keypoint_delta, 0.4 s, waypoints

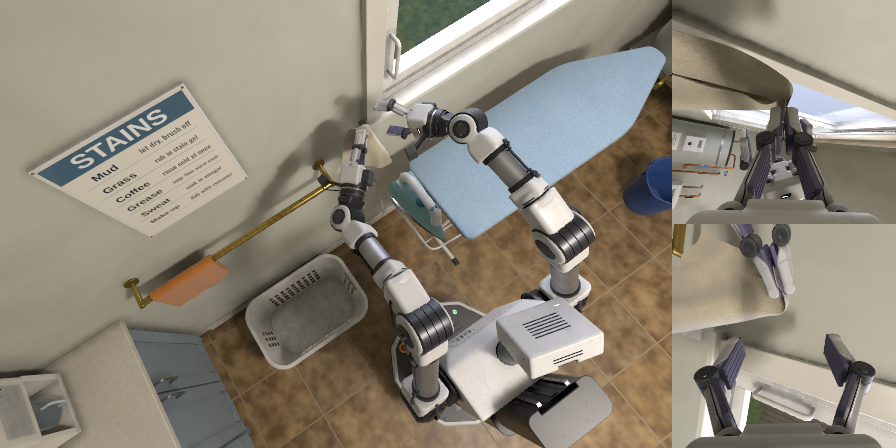R 54 866 559, -81 42 40, -38 -91 19, 83. L -3 884 521, 18 -18 97, -39 -92 -9, 2. Camera 2252, -7 95 31, 100 8 0

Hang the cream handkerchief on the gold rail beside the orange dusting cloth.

R544533576505513498495489503 L454478478515531503496525502
